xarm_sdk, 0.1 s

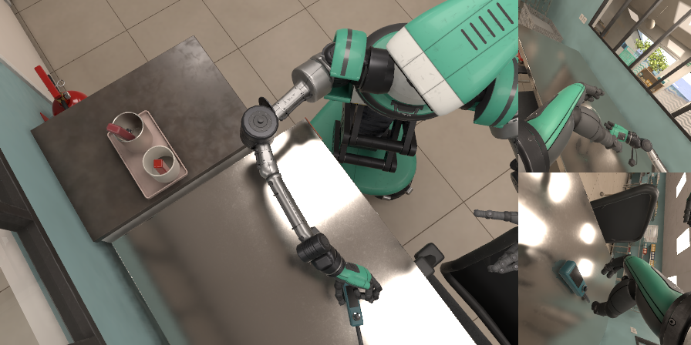R 692 -65 37, 71 25 -65, -33 94 0, 60, tips 15 9 124, 23 84 125, 6 84 125, -10 40 66, -22 39 60. L 522 145 281, 35 -92 -18, -93 -36 2, 96, tips 15 12 123, 21 -106 124, 4 -106 125, -13 -107 122, -28 -104 102. Camera 705 -310 1194, -25 -6 -97, -19 98 -1
right.set_servo_cartesian([692.4, -64.6, 37.3, -179.8, 49.2, -160.3])
right.set_gripper_position(530)
right.move_thumb(15.3, 9.4, 123.9)
right.move_index(23.4, 84.3, 125.4)
right.move_middle(6.4, 84.3, 125.0)
right.move_ring(-10.0, 40.5, 66.2)
right.move_little(-21.7, 39.3, 59.7)
left.set_servo_cartesian([522.1, 144.7, 280.6, 174.8, -79.8, -63.6])
left.set_gripper_position(850)
left.move_thumb(15.1, 12.0, 123.1)
left.move_index(21.1, -105.6, 124.2)
left.move_middle(4.0, -106.2, 125.3)
left.move_ring(-12.5, -106.9, 121.5)
left.move_little(-28.1, -104.4, 102.2)

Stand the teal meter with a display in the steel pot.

right.set_servo_cartesian([691.9, -64.6, 32.9, -180.0, 49.4, -160.6])
right.move_thumb(15.3, 9.3, 123.9)
right.move_index(23.3, 83.8, 125.4)
right.move_middle(6.4, 84.5, 125.0)
right.move_ring(-10.1, 39.8, 65.5)
right.move_little(-21.0, 39.3, 59.0)
left.set_servo_cartesian([521.9, 144.3, 280.9, 174.9, -79.8, -63.7])
